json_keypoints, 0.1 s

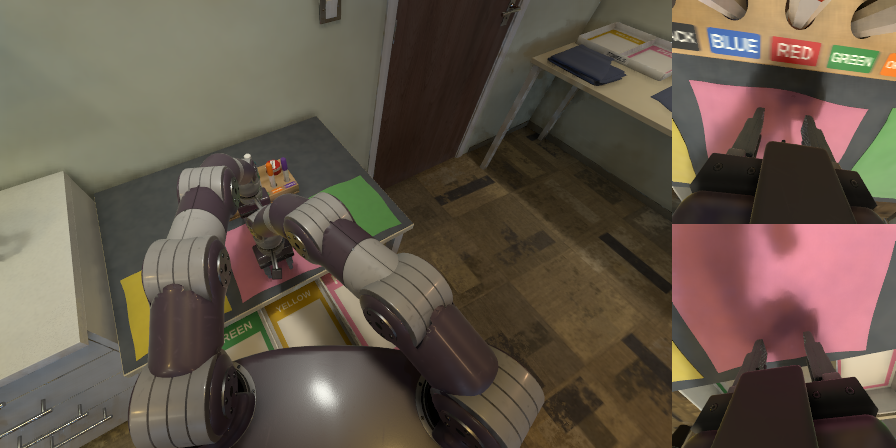R 426 166 823, 0 0 -100, 45 -89 0, 54. L 586 244 827, 0 0 -100, 45 -89 0, 54. Base. Head 0 54. Camera 17 2 1617, 58 0 -81, 0 -100 0
{"right": {"points": [425.7, 166.2, 942.7, 408.9, 199.2, 822.7, 442.1, 133.2, 822.7]}, "left": {"points": [586.6, 244.3, 947.2, 602.7, 211.1, 827.1, 569.5, 277.4, 827.3]}, "base": [0.0, 0.0, 0.000], "head": [0.000, 0.950]}

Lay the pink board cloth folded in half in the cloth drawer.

{"right": {"points": [425.4, 165.9, 938.7, 408.8, 199.1, 818.8, 441.9, 133.1, 818.7]}, "left": {"points": [585.4, 244.1, 940.0, 601.7, 210.9, 819.9, 568.5, 277.2, 820.0]}}
